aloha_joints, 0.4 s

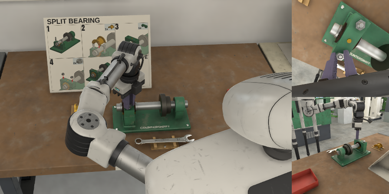R joints -47 102 94 90 -102 -86 -69, 794 12 1002, 0 0 -100, 44 -90 0, 16. Torso joints 686. Camera -80 343 1908, 67 -30 -68, -39 -92 3
[-0.815, 1.787, 1.635, 1.578, -1.787, -1.506, -1.210, 0.15, 0.686]

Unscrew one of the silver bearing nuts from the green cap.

[-0.810, 1.838, 1.690, 1.580, -1.837, -1.452, -2.106, 0.00, 0.688]
